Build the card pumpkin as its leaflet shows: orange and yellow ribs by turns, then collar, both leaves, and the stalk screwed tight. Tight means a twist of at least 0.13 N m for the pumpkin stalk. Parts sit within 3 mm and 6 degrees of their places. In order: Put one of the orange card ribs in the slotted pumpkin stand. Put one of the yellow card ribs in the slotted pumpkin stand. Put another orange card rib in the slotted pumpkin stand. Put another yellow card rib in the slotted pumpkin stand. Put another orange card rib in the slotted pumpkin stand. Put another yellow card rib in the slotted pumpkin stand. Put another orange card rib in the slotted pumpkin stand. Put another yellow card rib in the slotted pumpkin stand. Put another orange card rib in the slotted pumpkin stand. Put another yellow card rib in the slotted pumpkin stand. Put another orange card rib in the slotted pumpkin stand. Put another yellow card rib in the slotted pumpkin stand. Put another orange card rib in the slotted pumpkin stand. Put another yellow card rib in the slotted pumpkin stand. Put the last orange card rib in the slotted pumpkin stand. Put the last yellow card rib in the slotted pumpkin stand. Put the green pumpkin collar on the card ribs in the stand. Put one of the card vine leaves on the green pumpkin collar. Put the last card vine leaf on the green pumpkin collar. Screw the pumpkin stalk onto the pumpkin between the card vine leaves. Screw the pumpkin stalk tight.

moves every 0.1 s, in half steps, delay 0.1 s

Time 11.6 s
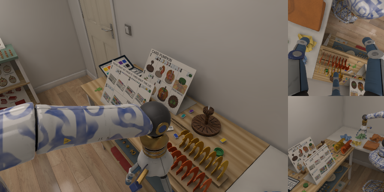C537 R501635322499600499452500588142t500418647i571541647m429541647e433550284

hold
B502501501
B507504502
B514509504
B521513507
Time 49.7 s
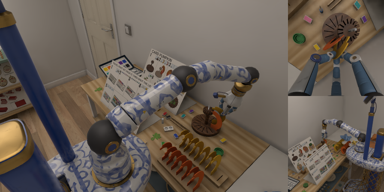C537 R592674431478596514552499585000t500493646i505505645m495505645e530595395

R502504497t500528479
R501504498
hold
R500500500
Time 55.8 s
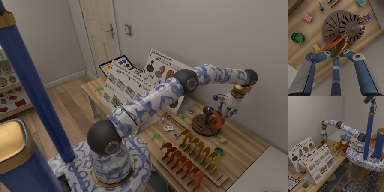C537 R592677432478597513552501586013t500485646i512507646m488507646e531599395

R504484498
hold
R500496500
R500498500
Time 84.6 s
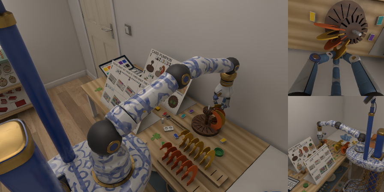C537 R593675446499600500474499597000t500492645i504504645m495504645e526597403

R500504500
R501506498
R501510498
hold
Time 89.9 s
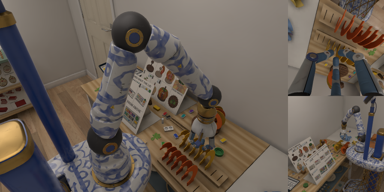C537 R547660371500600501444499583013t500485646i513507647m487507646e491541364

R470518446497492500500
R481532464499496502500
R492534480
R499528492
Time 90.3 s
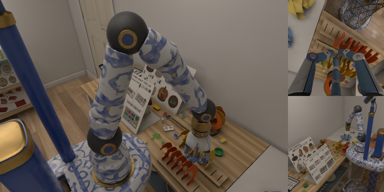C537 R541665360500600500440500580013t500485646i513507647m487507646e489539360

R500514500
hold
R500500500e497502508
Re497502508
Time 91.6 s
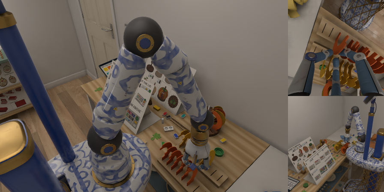C537 R542676361500600500439500579019t500482647i515508647m485509646e498544363

R500514500
R501508498
R501504498
hold
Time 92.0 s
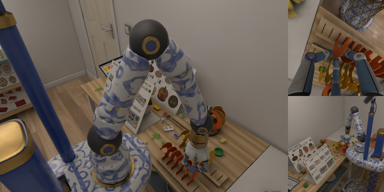C537 R542679361500600500439500579019t500482647i515508647m484509646e501545363

hold
Rt500503500i498499500m502499500
Rt500505500i496498500m504498500
hold
Rt500505500i495497500m504498500
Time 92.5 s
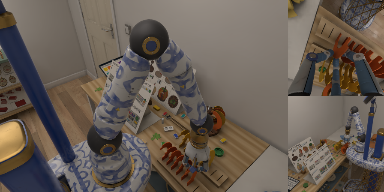C537 R542679361501600501439500579014t500485647i513507647m486508646e501545363

Rt500505500i495497500m504498500
Rt500505500m504498500
Rt500501500i499499500m504498500
Rt500499499m504497500
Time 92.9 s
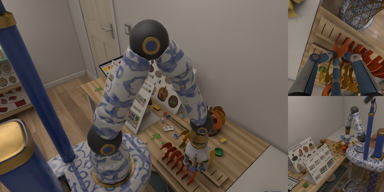C537 R542679361501600501439500579005t500490647i509506647m490506647e501545363

Rt500512493i485491490m513492491
Rt500524485i472483477m524485479
Rt500531478i465479465m532481466
Rt500529479i467480467m531481469
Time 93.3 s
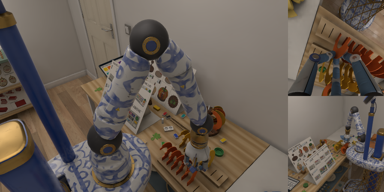C537 R542679361501600501439500579000t500492646i505504645m495504645e501545363

hold
Rt500528480i468480468
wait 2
R498494499
R498486499
R498472499
R501458498
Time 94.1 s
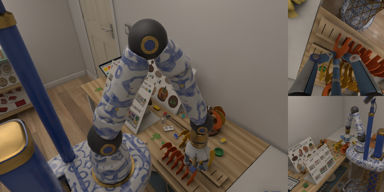C537 R542677361501600500439500579000t500492645i504504645m495504644e500545363

R501442498
R500426500
R498414499
R500408503
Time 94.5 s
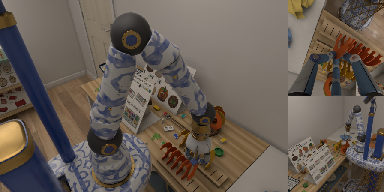C537 R542665361501600501439500579000t500492645i504504645m495504644e488540360

R507410515
R515418531
R530438554502500501500
R543462573
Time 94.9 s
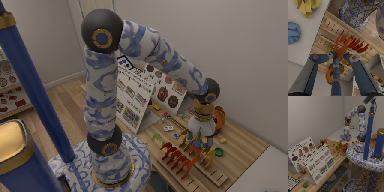C537 R543645364501600501439500579000t500492645i504504645m495504644e475536355

R547482586501500498500
R544494589
R544494589504502498500
R548492587
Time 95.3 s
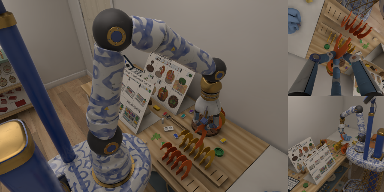C537 R552640381502600501439500579000t500492645i504504645m495504644e482538361

R548496584
R546500583502500497500
R543502583
R542500585502500497500e535528547
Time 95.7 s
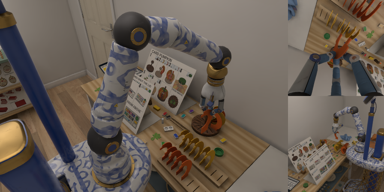C537 R563639400502600502440500580000t500492645i504504645m495504644e492543371

R545498584504502495500e535532550
R546498583
R545498584
R544498586504500498500
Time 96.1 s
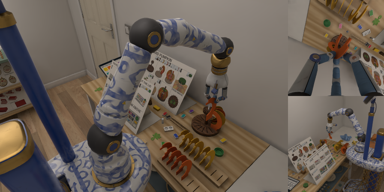C537 R572638419504600503441500580000t500492645i504504645m495504644e500550381

R543500588
R546502587504500495500
R547502588
R543504583
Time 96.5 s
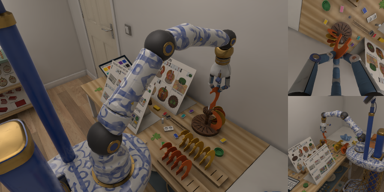C537 R582638439505600504441500580000t500492645i504504645m495504644e510563392

R534532562
R523562539500502500500
R513580519499502504500
R505590506498500506500
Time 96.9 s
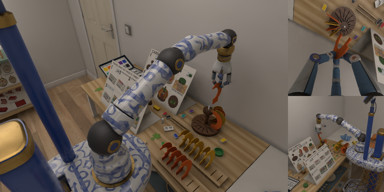C537 R589645452505600504441500581000t500492645i504504645m495504644e520582401

R504588498498500503500
R504578495498500503500
R502564497496500505500
R502550497498500503500
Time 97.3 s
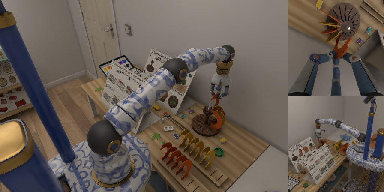C537 R590664453501600501441500581000t500492645i504504645m495504644e523593403

R501534496499500502500
R500520497499500502500
hold
R500502500
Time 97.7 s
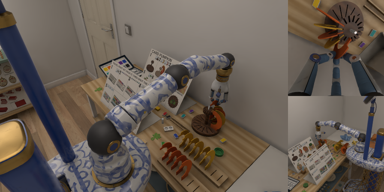C537 R590672452499600500441500581000t500492645i504504645m495504644e525599404

hold
hold
hold
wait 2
R506504499502498501500
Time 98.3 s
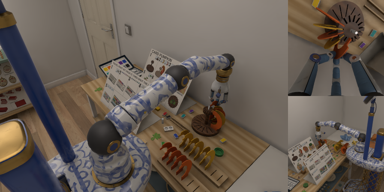C537 R590673452499600500441500581000t500492645i504504645m495504644e525599404

R508510499503496500500
R507508500503496500500
hold
hold
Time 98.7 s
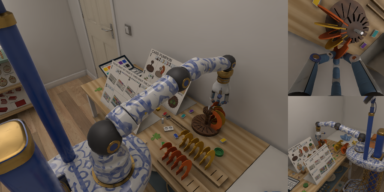C537 R591674452499600501440498580000t500492645i504504645m495504644e526601404

hold
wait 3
R497500500
R497502500
R497500500500502500500
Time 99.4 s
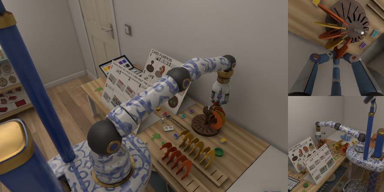C537 R591674452499600501439498580000t500492645i504504645m495504644e526601404

R500500500
hold
hold
hold
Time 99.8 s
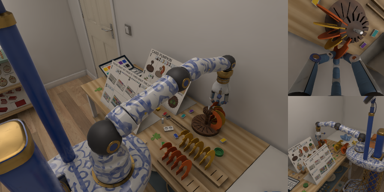C537 R591674452499600501440498580000t500492645i504504645m495504644e526601404

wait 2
R500500500500498500500
R500502500
R501504498
R501504498
R498504499
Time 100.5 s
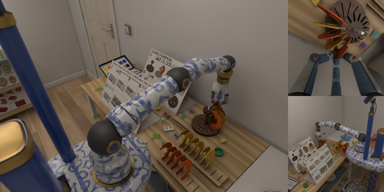C537 R591675452499600501439498580000t500492645i504504645m495504644e526602404

R498504499
R498506499
R500508500
hold
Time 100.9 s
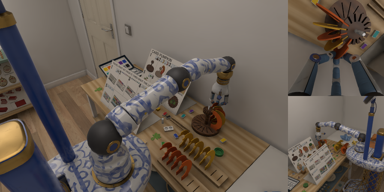C537 R591676452499600501439498580000t500492645i504504645m495504644e526601404

hold
hold
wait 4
R499500502t500515491i482489486m517489487
R496500505t500499500i499500500m501500500
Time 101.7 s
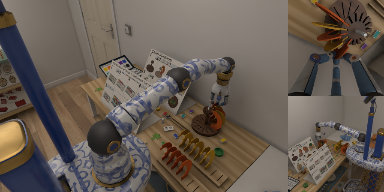C537 R591677452499600501439498580000t500492645i504504645m495504644e526602404

Ri501500500m499500500
Rt500499500i501501500m499501500
Rt500499499i501501499m499501499
Rt500499499i501501499m498501499
Rt500498499i502501499
hold
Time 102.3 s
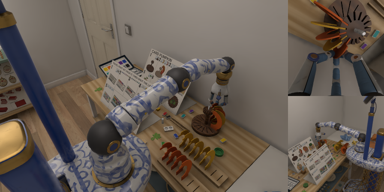C537 R591677453499600501439498580005t500488645i507506645m491506644e526602404

Ri501501500
hold
Rt500500501i503501501m499501501
Rt500499501m497501501
Ri504501501m497501502
